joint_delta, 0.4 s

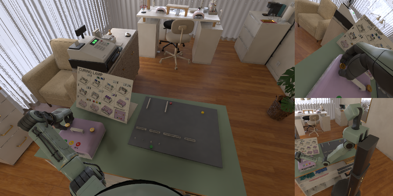R joints -42 34 80 -32 -90 50, 647 375 109, 3 -2 -100, 97 -25 3, 24, tips 19 35 148, 31 78 150, 8 78 150, -13 51 67. Torso joints 664. Base. Camera 109 -13 816, 69 -11 -72, -16 -99 0

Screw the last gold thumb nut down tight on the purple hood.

R571446591718604147502t500499500i500500500m500500500r500499501 B500500500
